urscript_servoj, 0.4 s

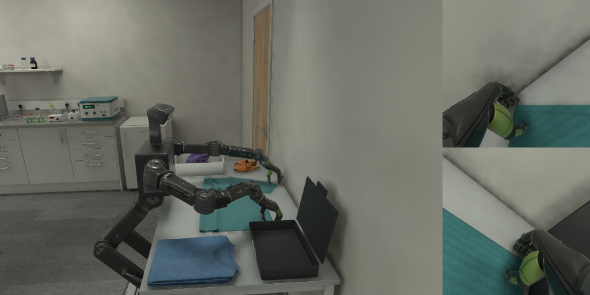R joints 77 42 -87 87 49 -59 56, 617 -207 25, 3 0 -100, 100 -1 3, 44, tips 15 17 124, 21 77 125, 4 76 125, -13 77 121, -28 79 109. L joints 79 23 -81 36 -110 47 -164, 737 262 25, 3 0 -100, -100 1 -3, 44, tips 15 -17 125, 21 -76 125, 4 -76 126, -12 -77 121, -28 -79 109. Torso joints 348. Base. Camera 325 -1579 852, 3 95 -30, 100 -4 -2
servoj([1.3486, 0.7246, -1.5131, 1.5146, 0.8592, -1.0351, 0.9803]) # right
rq_move(137) # right
set_thumb([0.015, 0.017, 0.124]) # right
set_index([0.021, 0.077, 0.125]) # right
set_middle([0.004, 0.076, 0.125]) # right
set_ring([-0.013, 0.077, 0.121]) # right
set_little([-0.028, 0.079, 0.109]) # right
servoj([1.3788, 0.3947, -1.4175, 0.6202, -1.9180, 0.8155, -2.8567]) # left
rq_move(138) # left
set_thumb([0.015, -0.017, 0.125]) # left
set_index([0.021, -0.076, 0.125]) # left
set_middle([0.004, -0.076, 0.126]) # left
set_ring([-0.012, -0.077, 0.121]) # left
set_little([-0.028, -0.079, 0.109]) # left
set_torso([0.348])
set_base([0.000, 0.000, 0.0000])

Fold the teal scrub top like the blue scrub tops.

servoj([1.3417, 0.7221, -1.5138, 1.5109, 0.8520, -1.0292, 0.9826]) # right
set_index([0.021, 0.076, 0.125]) # right
set_ring([-0.013, 0.077, 0.122]) # right
set_little([-0.027, 0.079, 0.109]) # right
servoj([1.3751, 0.3934, -1.4201, 0.6186, -1.9211, 0.8098, -2.8530]) # left
rq_move(139) # left
set_index([0.021, -0.077, 0.126]) # left
set_middle([0.004, -0.077, 0.126]) # left
set_ring([-0.012, -0.076, 0.121]) # left
